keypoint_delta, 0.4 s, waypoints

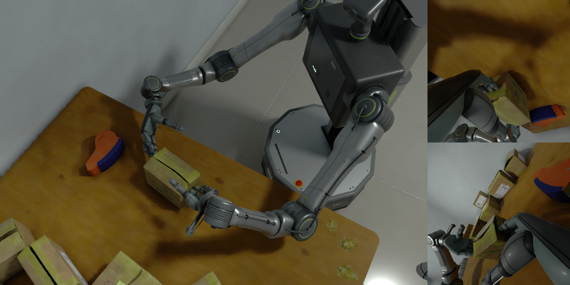R -203 1258 704, 72 2 -70, -68 27 -69, 114, tips 18 -13 147, 25 124 148, 4 127 149, -15 125 145, -33 123 122. L -137 1221 501, -70 24 67, -35 -94 -3, 114, tips 18 13 147, 25 -118 150, 5 -123 149, -15 -125 145, -33 -123 122. Camera 2127, -2 87 48, 100 3 0

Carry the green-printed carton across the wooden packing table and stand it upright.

R503513496502497507507494501t500500500i500500500m502494502 L497514505505505498492483502t500500500i500507501m498501501r500500500
